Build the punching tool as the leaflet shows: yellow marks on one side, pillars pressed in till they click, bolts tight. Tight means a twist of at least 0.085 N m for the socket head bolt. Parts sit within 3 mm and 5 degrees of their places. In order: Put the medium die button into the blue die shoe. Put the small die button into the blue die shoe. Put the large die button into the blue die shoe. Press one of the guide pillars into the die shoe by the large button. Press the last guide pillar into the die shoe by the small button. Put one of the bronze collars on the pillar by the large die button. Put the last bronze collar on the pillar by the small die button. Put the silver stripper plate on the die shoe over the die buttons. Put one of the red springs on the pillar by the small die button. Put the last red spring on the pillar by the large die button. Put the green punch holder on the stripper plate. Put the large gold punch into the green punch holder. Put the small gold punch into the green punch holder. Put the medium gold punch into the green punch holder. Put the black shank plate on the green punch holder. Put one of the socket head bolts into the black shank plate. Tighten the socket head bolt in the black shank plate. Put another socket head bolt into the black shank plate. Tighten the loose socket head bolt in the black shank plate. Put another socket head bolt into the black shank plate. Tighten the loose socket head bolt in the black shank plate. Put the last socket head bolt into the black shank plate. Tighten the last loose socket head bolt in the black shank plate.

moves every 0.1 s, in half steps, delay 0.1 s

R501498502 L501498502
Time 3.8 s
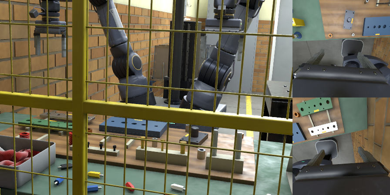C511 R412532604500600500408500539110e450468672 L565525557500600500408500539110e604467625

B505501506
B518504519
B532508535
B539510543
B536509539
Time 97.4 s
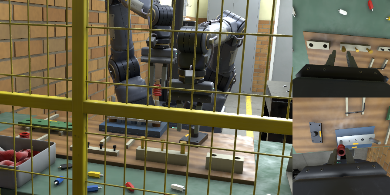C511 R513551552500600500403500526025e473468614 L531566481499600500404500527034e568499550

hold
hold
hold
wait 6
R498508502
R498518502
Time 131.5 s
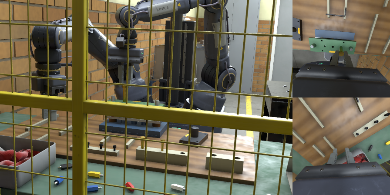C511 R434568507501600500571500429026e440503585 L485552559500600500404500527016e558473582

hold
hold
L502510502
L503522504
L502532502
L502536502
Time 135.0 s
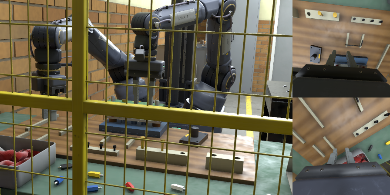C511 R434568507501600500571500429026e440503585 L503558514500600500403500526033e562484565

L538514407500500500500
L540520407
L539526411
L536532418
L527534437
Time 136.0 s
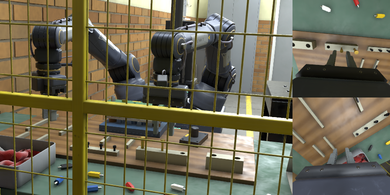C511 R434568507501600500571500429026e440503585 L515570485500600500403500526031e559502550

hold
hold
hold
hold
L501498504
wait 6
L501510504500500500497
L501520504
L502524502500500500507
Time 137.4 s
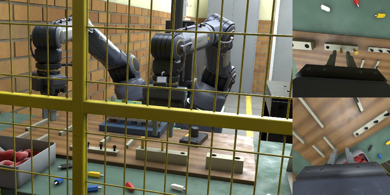C511 R434568507501600500571500429026e440503585 L515572485500600500403500526031e559502550

L502518502
hold
hold
L500498502
L500498502500500500472
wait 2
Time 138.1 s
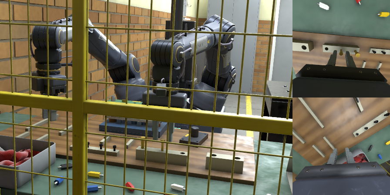C511 R434568507501600500571500429026e440503585 L515575485500600500403500526028e559503549

hold
hold
hold
hold
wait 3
L502492502
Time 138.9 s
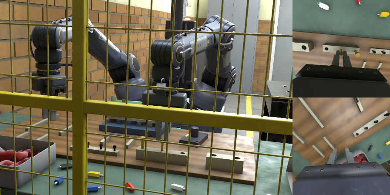C511 R434568507501600500571500429026e440503585 L515575485500600500403500526010e559503549

L502482502
L500468502
L501456504
L502438510
L499424518
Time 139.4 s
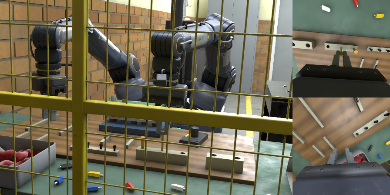C511 R434568507501600500571500429026e440503585 L515566486500600500403500526010e559500551

L493418544
L489424571
L485434589e530436550
L485444599
L483458602
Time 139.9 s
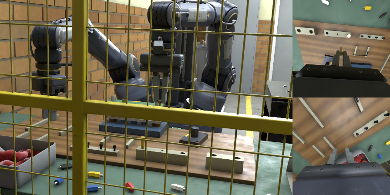C511 R434568507501600500571500429026e440503585 L512548503500600500403500526010e564485562

L482464606
L482470608
L482474610
L481480612
L483484612
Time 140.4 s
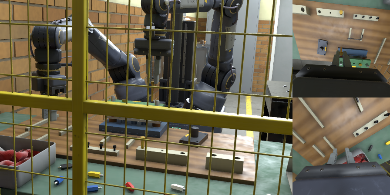C511 R434568507501600500571500429026e440503585 L507541530500600500403500526010e570474576

L481492612
L482498608
L485510589
L490520564
L497522533
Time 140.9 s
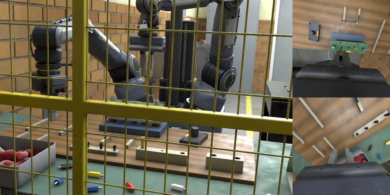C511 R434568507501600500571500429026e440503585 L503542553500600500403500526010e573469585

L500516512
hold
L502502500
hold
hold
hold
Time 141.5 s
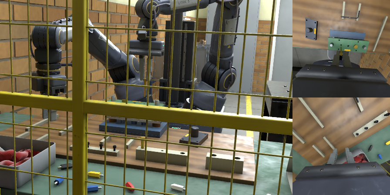C511 R434568507501600500571500429026e440503585 L502545555500600500403500526010e573469586

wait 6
L500506502
L502514502500500502500
L502522502
L502522502
L502520502
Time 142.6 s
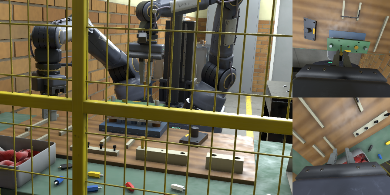C511 R434568507501600500571500429026e440503585 L502549555500600501403499526010e572469585

L502512500
L502506502
L500504502
L500506502
L500506502
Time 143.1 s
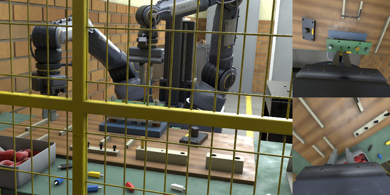C511 R434568507501600500571500429026e440503585 L502551555499600501403499526010e572469584

L502504502
hold
hold
hold
L500510502
L500522502
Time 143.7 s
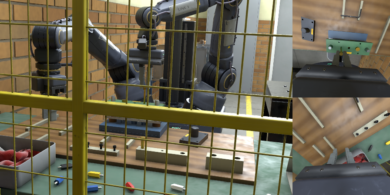C511 R434568507501600500571500429026e440503585 L502552555499600501403499526010e572469584

L502534502
L502538502
L502538502
L502536502
L502528502
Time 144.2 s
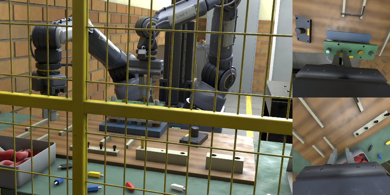C511 R434568507501600500571500429026e440503585 L502561555499600501403499526010e570471582

L502518502
L502508502
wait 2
L500502502500500500514
L500502502500500500510
hold
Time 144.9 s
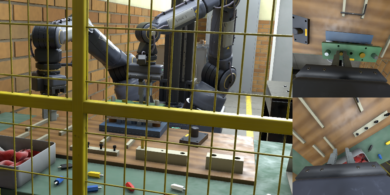C511 R434568507501600500571500429026e440503585 L502564555499600501403499526010e568471581

hold
L502498502
hold
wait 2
L500486502
L502472500
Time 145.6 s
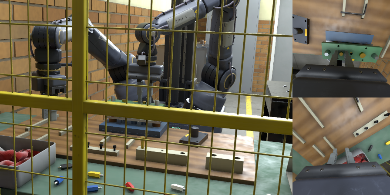C511 R434568507501600500571500429026e440503585 L502564555499600501403499526020e569471581

L501464494
L501464482500500500504
L501472451
L501480425500500500507
L502488407
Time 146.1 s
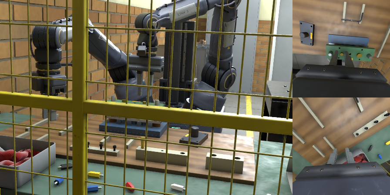C511 R434568507501600500571500429026e440503585 L502557548499600501403499526020e569471581

L501494401500500500509
L501502399e478538447
L501506399e475544445
L501510399498500500500
L501512399
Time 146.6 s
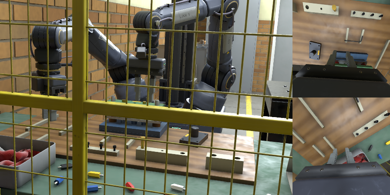C511 R434568507500600500571500429026e440503585 L502556522499600501403499526030e564479569

L501518399
L501522401
L502530405498500498500
L500536411
L500540435
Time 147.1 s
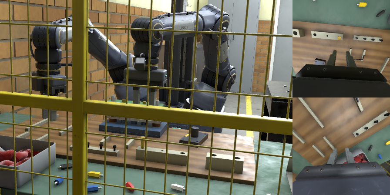C511 R434568507500600500571500429026e440503585 L502563494500600501404500526030e553499554

L500536462
L502526484
L501518496
hold
hold
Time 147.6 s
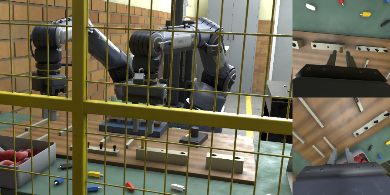C511 R434568507501600500571500429026e440503585 L502570489500600500404500526030e550505551

L502498502
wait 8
L501510504
L501520504
L503524504
L502518502
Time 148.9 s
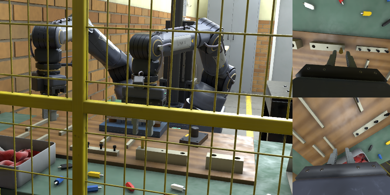C511 R434568507501600500571500429026e440503585 L502573489500600500404500526030e550506550

hold
hold
hold
L502498502500500500470
hold
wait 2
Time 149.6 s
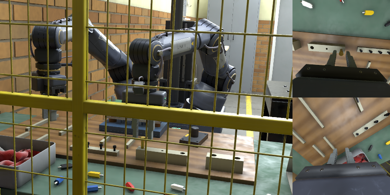C511 R434568507501600500571500429026e440503585 L502575489500600500404500526030e550506550

hold
hold
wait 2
L501492504
L501482504
L500468502
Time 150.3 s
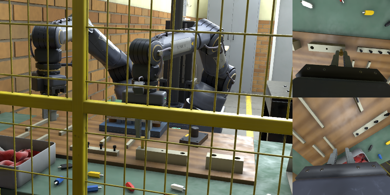C511 R434568507501600500571500429026e440503585 L502574489500600500404500526013e550506550

L501456504
L501438508
L500422516
L498416541
L496420565
